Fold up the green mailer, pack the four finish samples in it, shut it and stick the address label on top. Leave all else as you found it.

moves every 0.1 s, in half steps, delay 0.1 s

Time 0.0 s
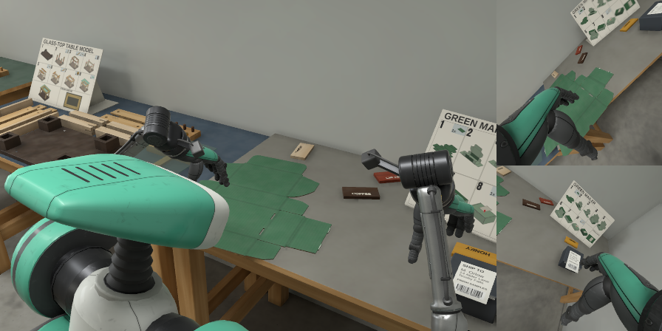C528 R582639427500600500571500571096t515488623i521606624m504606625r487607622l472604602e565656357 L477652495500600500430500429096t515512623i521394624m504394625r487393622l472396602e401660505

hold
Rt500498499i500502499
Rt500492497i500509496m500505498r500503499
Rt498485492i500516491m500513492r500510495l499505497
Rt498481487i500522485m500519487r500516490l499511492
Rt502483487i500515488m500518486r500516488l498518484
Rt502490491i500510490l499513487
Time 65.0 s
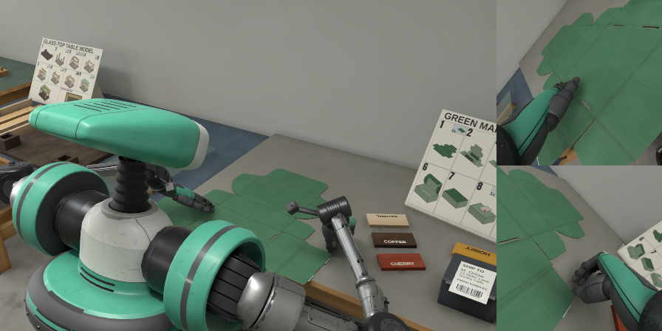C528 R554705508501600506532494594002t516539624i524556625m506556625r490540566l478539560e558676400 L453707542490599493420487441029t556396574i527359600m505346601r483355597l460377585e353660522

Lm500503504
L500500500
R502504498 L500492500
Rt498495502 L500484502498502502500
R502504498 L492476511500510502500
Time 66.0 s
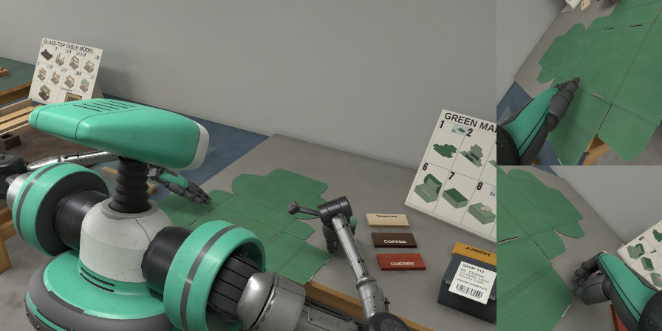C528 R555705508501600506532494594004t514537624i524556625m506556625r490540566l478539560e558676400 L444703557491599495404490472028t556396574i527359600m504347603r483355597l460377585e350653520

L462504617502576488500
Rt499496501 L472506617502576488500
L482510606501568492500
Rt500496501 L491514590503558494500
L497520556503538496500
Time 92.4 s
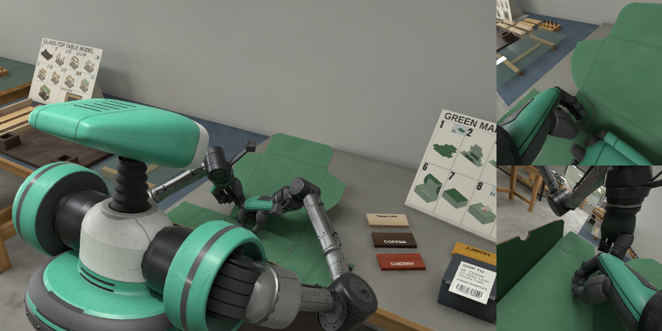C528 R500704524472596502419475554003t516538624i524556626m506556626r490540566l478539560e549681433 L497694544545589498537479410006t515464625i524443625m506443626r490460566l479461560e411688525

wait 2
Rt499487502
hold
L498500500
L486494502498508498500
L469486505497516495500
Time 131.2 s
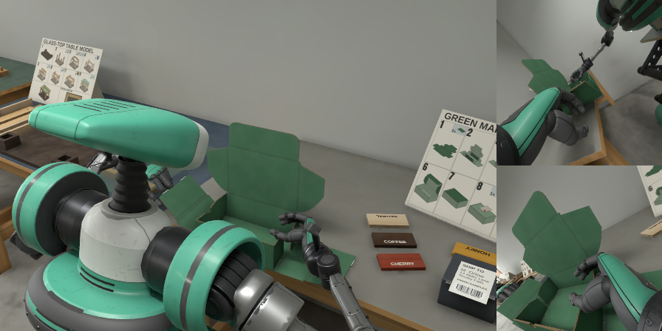C528 R520688509421523557556486582033t514523624i524571626m507571625r490540566l479539560e553674379 L441693548546584473427554542027t515474624i524432625m506432625r490460566l478461560e364692508

L540448478494500489500t500507500i500492500m500493500
Rt490496499 L544454477492500487500t500504500i500496500m500496500
L549464474492500487500t500508500i500492500m500491500
L554476471490498484500t500503500i500497500m500495500
L558490469491498482500t500508500i500493500m500490500
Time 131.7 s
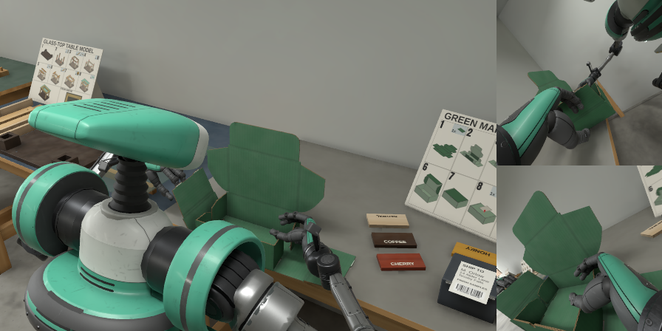C528 R520688509421523557556486582033t514523624i524571626m506571625r490540566l479539560e553674379 L453682542555577469433563539044t515482624i524423625m506423625r490460566l478461560e369695508

L560500468491500482500t500503500i500498500m500495500
L558506469492500487500t500508500i500493500m500490500
Rt490496500 L554510471495500491500t500503500i500497500m500494500
L549514474498500498500t500508500i500492500m500489500
L542514477502500502500t500503500i500497500m500494500
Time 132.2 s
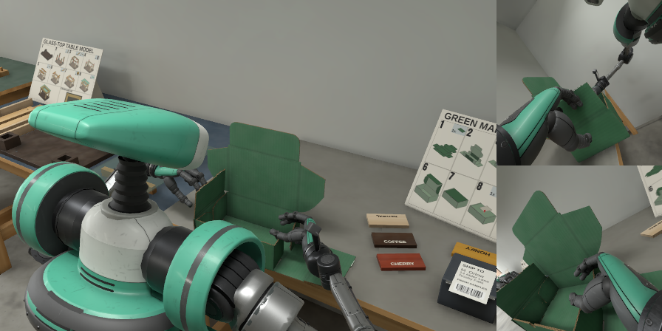C528 R520688509421523557556486582033t514522624i524571626m506571625r490540566l479539560e553674379 L467682534563568464441573534060t515490624i524417625m506414625r490460566l478461560e376701505

Rt491497499 L534512481503500507500t500507500i500492500m500490500
Rm501500500 L524512488503500507500i500493500m500492500
Li500492500
L506504499m500498501
R498510500 Li500499500m500500501
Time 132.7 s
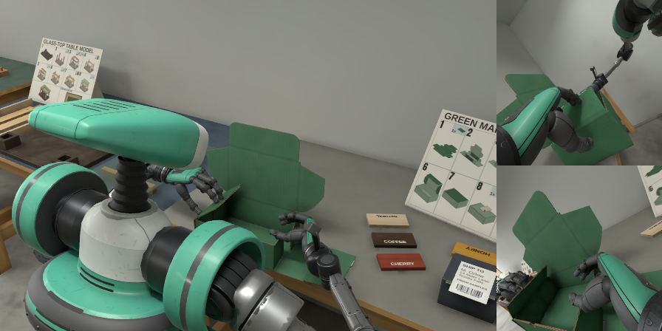C528 R520688509421523557556486582033t515522625i524571626m507571625r490540566l479539560e553674379 L473685530561571465438570535077t515497624i524407625m506403624r490460566l478461560e378702505

Rm499500500 Li500502500m500502501
Li500503500m500503501
L504502499502500502500t500497500i500503500m500503500
L509508497505500509500i500504500m500504500
Rt491496499 L515514494511500518500t500494500i500505500m500508500
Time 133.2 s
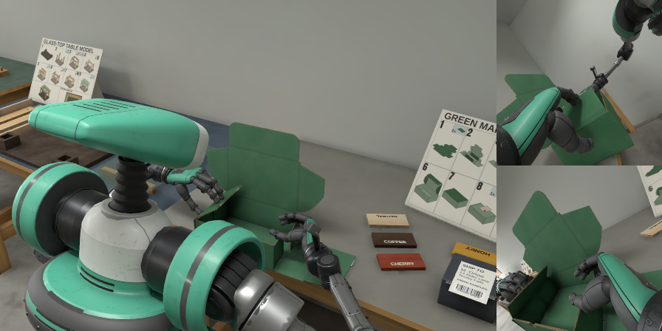C528 R520688509421523557556486582033t515523625i524571626m506571625r490540566l479539560e553674378 L473685530561572466438570536075t515496624i524409625m506404625r490460566l478461560e378702506

L517520493518500536500t500494500i500505500m500512500
L518524491528500549500t500491500i500508500m500512500
L513524494534500561500t500489500i500512500m500512500
L509522495538500565500t500489500i500512500m500512500
L504520501536500565500t500490500i500499500m500499500
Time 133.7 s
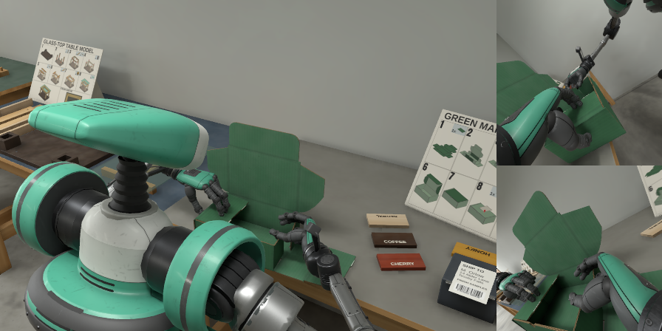C528 R520688509421523557556486582033t515523624i524571626m506571625r490540566l479539560e553674378 L476691529528595484418532548052t515485624i524419625m506417626r490460566l478461560e380690520

L500516502533498558500t500491500
L497512504525498545500t500491500
L497508504517500529500t500503500i500504500m500504500
L498504502508500513500t501501499i500507500m500508499r500500498l501500499
Lt501501499i500507500r500500497l501500497
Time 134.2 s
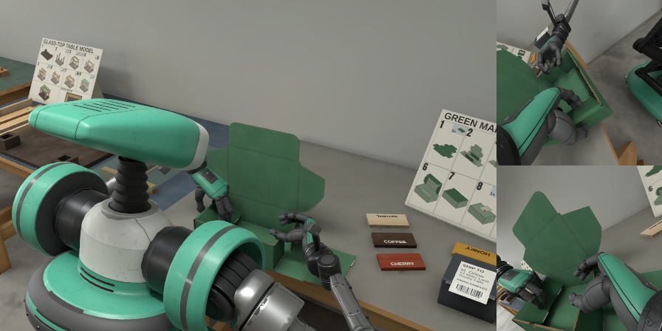C528 R520688509421523557556486582033t515522624i524571626m506571625r490540566l479539560e553674378 L474694530488599507414487549044t515476624i524418625m506417626r490460566l478461560e389682529

Lt501497499i499506499m500506499
Rr501500500 Li499505500r500500497l500500497
Lt500498500r500500497
Lt500498500i500504500m500503500l500499498
Li500505500m500503500r500499498
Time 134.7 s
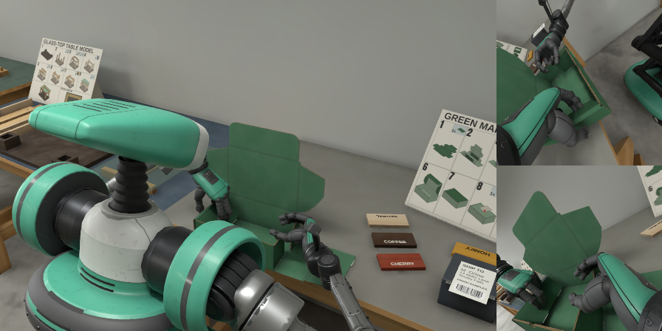C528 R520688509421523557556486582034t515522624i524571626m506571625r491540566l479539560e553674378 L474694530488599507414486549037t516474623i523422626m506422625r490460562l479461556e389682529

Rr499500500 Lt500498500m500504500l500499499
Lr500499499
Lt500498500i500505499m500504499
Rm500499500 Lt500498500i500505499r500500501
Rt490497500m500499499 L499502504500500502500l501500501
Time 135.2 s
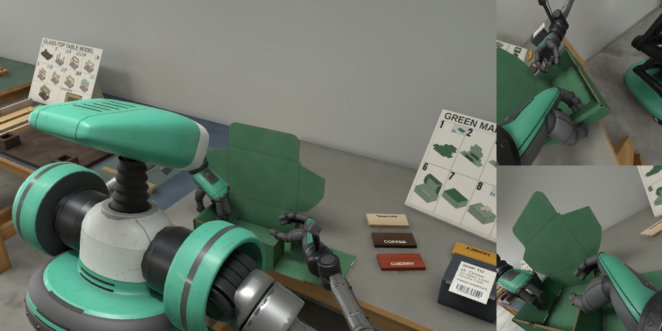C528 R520688509421523557556486582034t515522624i524571626m506571625r490540566l479539560e553674378 L474694530488599507414486549032t516472623i524425625m506425625r490459560l478460555e389682529

L497502504t500498500m500503500r500500502l501501502
Rm499500499r500501500 L497502504502500502500i500504500
L495500503502500502500t500498500m500503500
Rt490498499 L495500503502500502500i499505500m500503500r500500501
Rm500500501 L497500504t500498499i499505499m500503499
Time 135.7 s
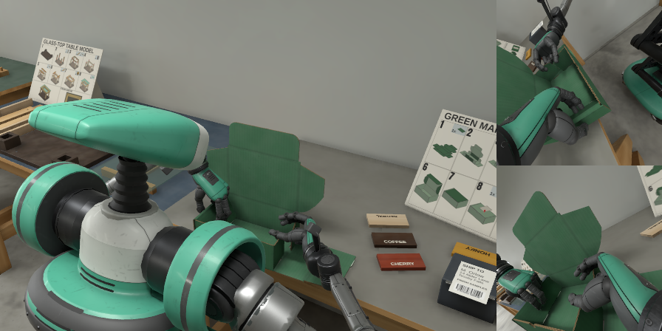C528 R520688509421523557556486582034t515521625i524571626m506571624r490540566l479539560e553674378 L473695530486599508414484549028t516469623i524427626m506426625r490459562l479461556e389682529

Lm500504499
R500500502500500500500 L502500500t499498500i500505499
Rt490499498r500499500
R500502502t492499498
Lt500498500m500502500
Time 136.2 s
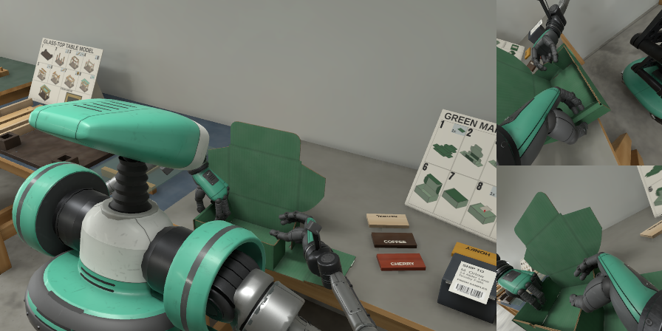C528 R521687509421524557556487582035t512521624i524571626m506571625r490540566l479539560e554673379 L473695530485599509414483548024t515468623i524429625m506429624r490459563l479461557e389682529

Rt495499499 L498500502t501497499i499504499m500503500
Rt496499500 Lt501495499i499505500
R498508500r500501500 Li499505499m500504499r500500499
R494514499504500499500t497499500 L496502501t500495499i500506499m500504499
R494518499 L496504501t501493498i500507499m499505499
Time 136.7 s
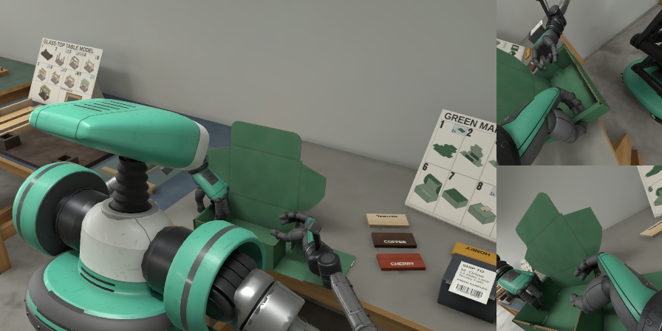C528 R521688509421523557556486582034t513522624i524571626m506571625r490540566l479539560e553674378 L473695530486599508414483549020t516466623i523431625m507431625r490459562l479461557e389682529

L496504501t501493498m499505499l500499499
Rt493498500 Lt501492498i499507499m500506499
Lt501492497i499507498m500506498r500499499
Rt491497500 Lt501491497i499508498m500506498
Lt501490497i499508498m500506498
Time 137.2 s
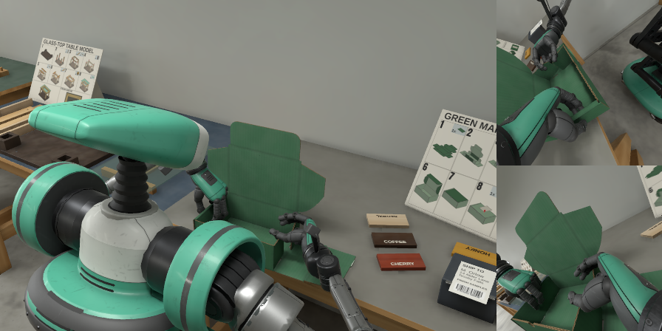C528 R520688509422523558556485582032t517524625i524571626m507571625r490540566l479539560e552675378 L472695530486599509414483548013t516462622i523434625m506434624r490459562l479460556e388682529

R498512502t490497499 Lt501489496i499508498r500500499l500500499
Lt502488496i499508498m500506498
Rt489497499 Lt502486495i499509498m500507498
Lt502485495
Rt488496499m499500500 Lt502484494i499510497m499508498r500500499
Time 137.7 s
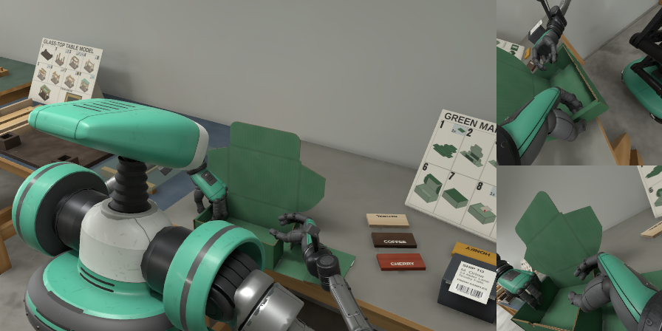C528 R520688509422523558556485582032t517524624i524571626m507571625r490540566l479539560e553675378 L472695530486599509414483548010t516461622i523436625m507436624r490459561l478460555e388682529

Lt502482493i499511497m499508497l501500499
Lt502481492i499511497m499509497
Rt488496499 Lt503481492r499499499
Rt487496499 Lt503480491i499510497m500508497
Lt503478490i498511496m500509496
Rt487495499 L504500501t503476489i498512496m500510496r500500499l500499499
Rt487495499 L504498499t503475488i498513495
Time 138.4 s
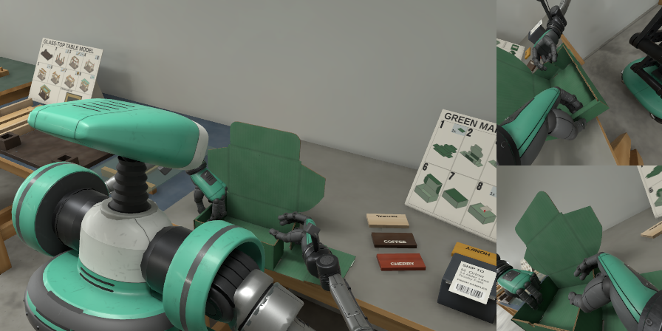C528 R520688509422524558556485582032t516523624i524571626m506571625r490540566l479539560e553675378 L472695531486599508414483548005t516459622i523440625m506440624r490458559l479460554e388682529

Rt486495499
L504498501t504473486i498514495m499511495r500499499
L502498500
Rt486496499 Lt504471485m499512495l500500499
Lt504471484i498515494m499513494r500500499
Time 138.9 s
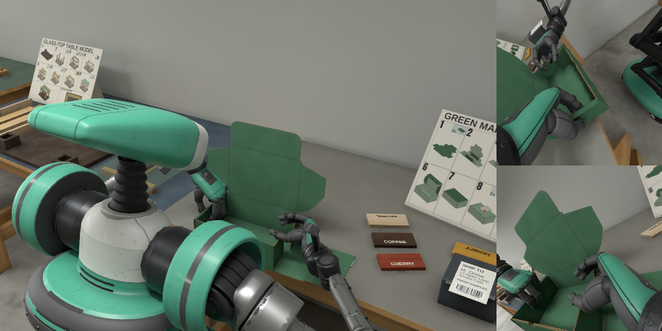C528 R520688509422524558556485582033t516522625i524571626m506571625r490540566l479539560e553674378 L472694531486599508414484549004t516459622i523440625m506440624r490458558l478459552e388682529

Lt504470484i498516494
Lt504469482i498516493m499514493
hold
Lt505467481i497517493r500499499
Rt485496498
Lt505466480i498518492m499515492l500499499
L504500501500500502500
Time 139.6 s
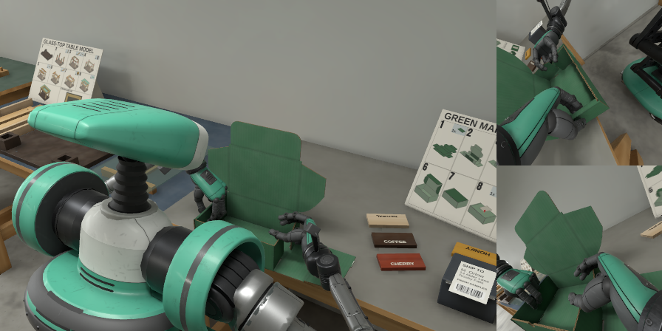C528 R520688509422524558556485582033t515523625i524571626m506571625r490540566l479539560e553674378 L472694530486599508414484549004t515459622i522440625m506440624r490457557l478459552e388682529

hold
hold
hold
L502502500497500495500t504469483i496516494m501513494
L500506502494500489500t503475488i497512496m501510496r500500499
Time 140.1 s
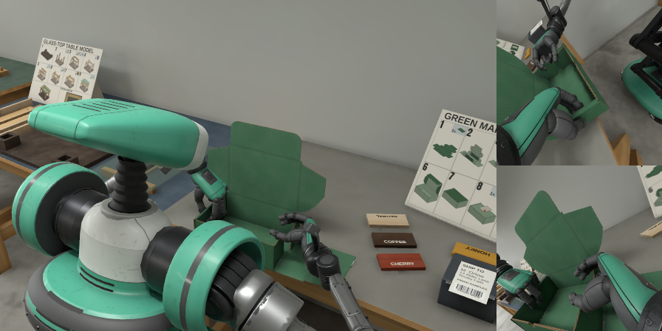C528 R520688509422524558556485582033t515523624i524571626m506571625r490540566l479539560e553674378 L472695530486599507414485549004t516459623i524441625m505440624r490457556l478458551e388682529

Rm499499500 L500510502491500482500t502479490i497510496m500507497
L500514502490500478500t502482493i499509497m499506498
L502520502490500484500t501485494i499507497m499505498
L504526501493500493500t501486495i499506498m500504499
Rt486494499 L504530501t501487495m500503499
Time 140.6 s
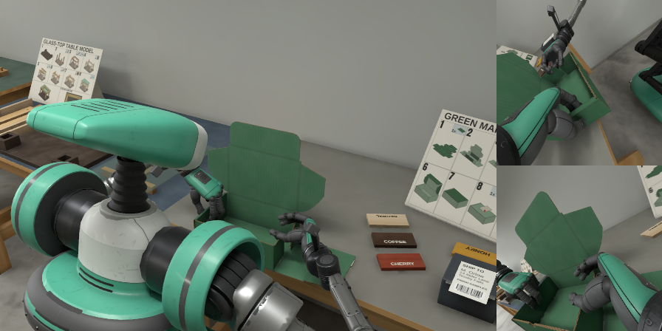C528 R520688508422524558556485582032t514523624i524571626m506571625r490540566l479539560e553674378 L472696530501600501413501549004t515461623i523441624m506441624r490457555l478458551e382685525

Rm500500499 L502534500t501487496m500503499
Lt501487495
Lt501487495
Rt487493498 Lt501487495i500503499
Rm501500500
Lt501489497i500502500m500501500
Rm500500501r500499500 Lt500492497i500501500m500499500
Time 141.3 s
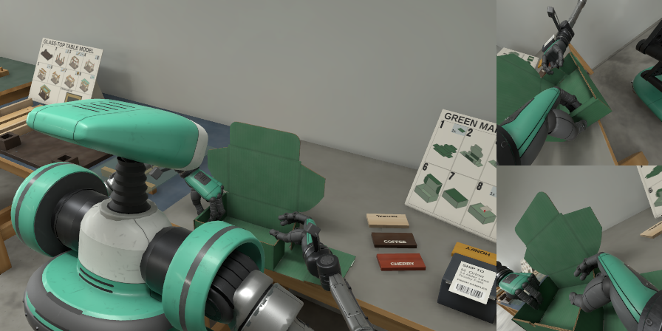C528 R520688508422523558556485582032t515524624i524571626m507571624r490540566l479539560e553674378 L473696530502600502413501549005t516463624i523443624m506442623r490457554l478458551e381685525

Rt487492499 Lt500494498i500499500m500498500
Lt500495499i500499500m500498501r500500503
Lt500496499i500499500m500498501r500501504l501501501
Rt487492499r500501500 Lr500501505l501501502
L498530502495500505500t500497499i500499500m500499500r500501506l501501503
Lm500499500l501501503
Rt488492499 Lr500501507
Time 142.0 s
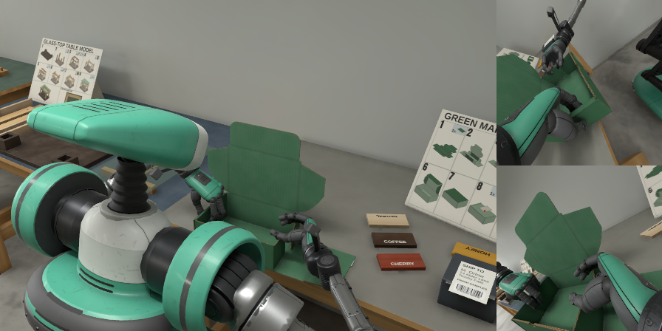C528 R520688508422523558556485582033t514523624i524571626m506571625r490540566l479539560e553674378 L473696530502600502413501550009t516464624i523441624m506439624r490457554l478459553e381685525

R503502505500500500500 L503502505500500500500l501501502
hold
R499504504 Lr499501504l500500501
Rt492496499
Rt493497499
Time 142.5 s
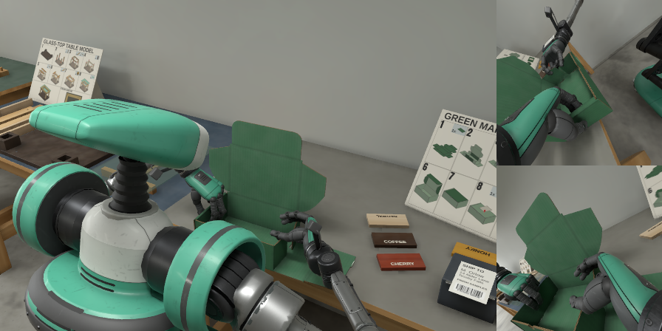C528 R521687509422524558556486582037t511519624i524571626m506571625r490540566l479539560e554672378 L473696531503600504413501550010t516464624i523440624m506439624r490459559l479460555e381685525

Rt494498499 Lt499497499r500500502
Rt495498499
Rt496499500 Li500499501
R494514499t496499500
R490520498504498503500t497499500 Lr500500503
R490520498t496499500 L500506502498500502500
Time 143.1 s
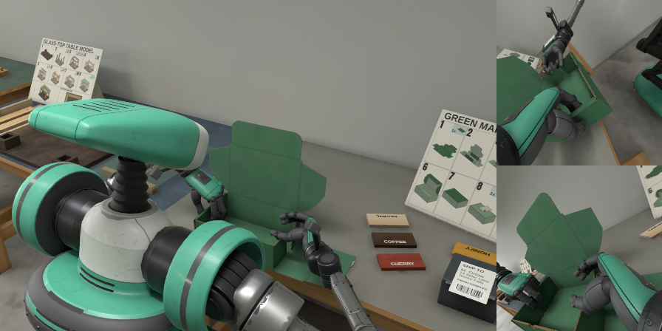C528 R520688509422524558556485582035t514521625i524571626m506571625r490540566l479539560e553674378 L473696531503600503413501550011t515464624i523439625m506439624r490459559l478460556e381685525

R494518499 Lt500498500l501500501
Rt492497499
L502508500
Rt491496499 Lt500497499
Rt490495500
Rt489494500
Li500501500
Rt489494499
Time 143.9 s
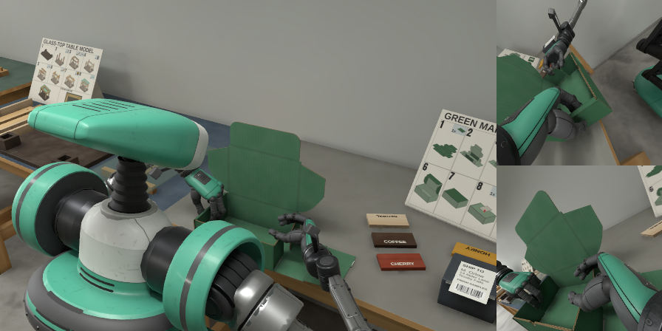C528 R520688508421523557555485582032t517524625i524571626m507571625r490540566l479539560e552675378 L473696531503600503413501550010t515464624i523440625m506438624r490459560l479460556e381685525

Rt488494499
hold
Rt487493499m499499499
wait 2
Rt486493499
hold
Rm499501501
Rt486493498
hold
Rt485493498
Rt485492499
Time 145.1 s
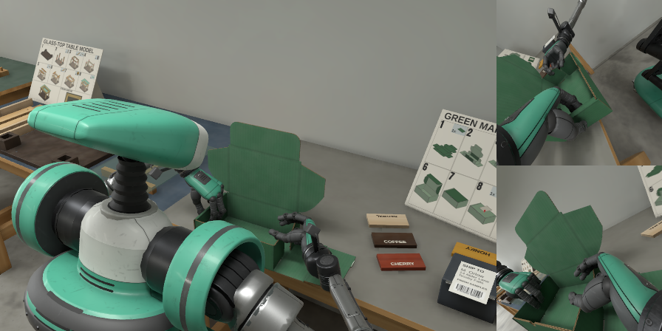C528 R520688508421523557555485582032t516524624i524571626m506571625r490540566l479539560e553675378 L473696531503600503413501550010t515464624i523440625m506439624r490459560l479460556e381685525

hold
hold
hold
Rt485492498
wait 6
Rt485493499
hold
hold
hold
Rm500500499
hold
hold
Rt485493498
Rm500500501
hold
hold
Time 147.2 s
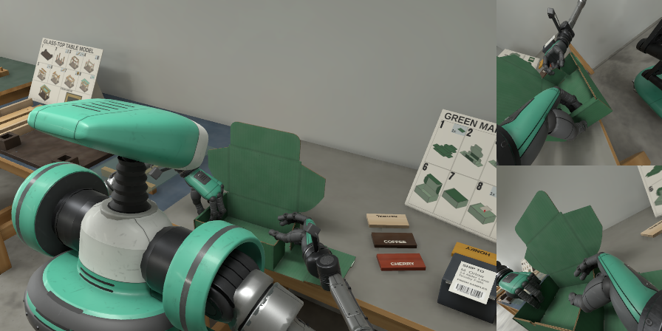C528 R520688508421523557555486582033t515523624i524571626m506571625r490540566l479539560e553674378 L473696531503600503413501550010t515464624i523440625m506439624r490459560l479460556e381685525

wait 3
Rm499500500
Rt484492498
Lt500494498i500502499m500502500
Lt501487496i499505498m500505499r500500501l500500499
Lt502481493i499508497m500508497r500499499l500500498
Lt502481493r500499498
L502508502499500504500t502481493r500499498l501499498
L502508502499500506500r500499498l501499498
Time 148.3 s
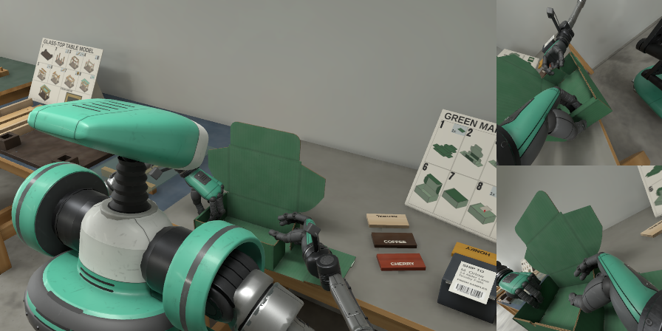C528 R520688508421523557555486582033t515522624i524571626m506571625r490540566l479539560e553674378 L473696531502600503413500550005t515462624i523443624m506443623r490457559l479460554e381685525

Rt485493498 L504508501500498512500r500500498l500499498
L504508501503498517500r500500498l500500498
L506510501505500521500l500499498
L506512501505500521500
L504514501503500517500
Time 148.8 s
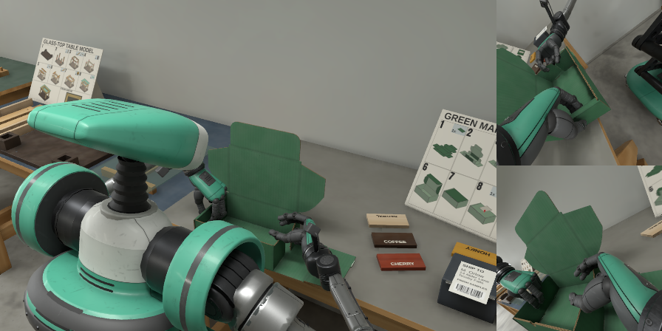C528 R520688508421523557555486582033t515523624i524571626m506571625r490540566l479539560e553674378 L473696531489599506414487549004t515462624i523443624m506443623r490457556l478458551e387683528

L502520500500500510500
Rt485493499 L502524500
L500528500
L500528502
Rt485494498m500500499
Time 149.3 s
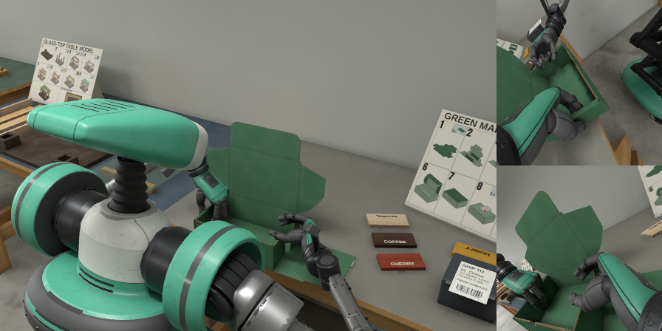C528 R520688508421523557555486582033t515523625i524571626m506571625r490540566l479539560e553674378 L473697531485599508415483549004t515463624i523443624m506443622r490457555l478458551e389683529

L500526502
Rt485493498
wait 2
Rt485492498m500500501 L498522502t501482494i499504499m500502500
L498518502t501485495i499503499m500501500
Rt485491498m500499501r500499500 L498512502t501488496i500502500m500500501r500500501
Rt485492498 L500504502t501489496
Rm499498500 L500500500t501490497i500501500m500500501
